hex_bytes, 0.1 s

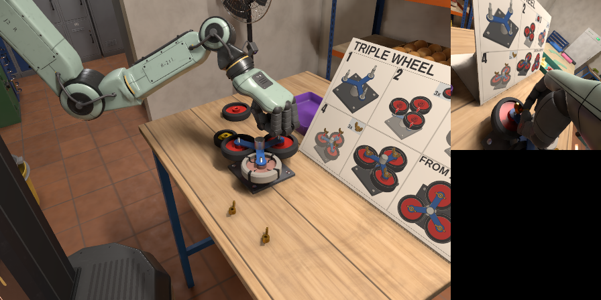R 81 443 680, 5 100 -5, 74 -7 -67, 0, tips 22 44 128, 25 63 130, 8 52 87, -14 48 77. Camera 1377, -5 57 82, 100 9 0

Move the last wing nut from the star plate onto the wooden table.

8557A57BC7FE80A788FFF8008008008008008008018017E0800800800
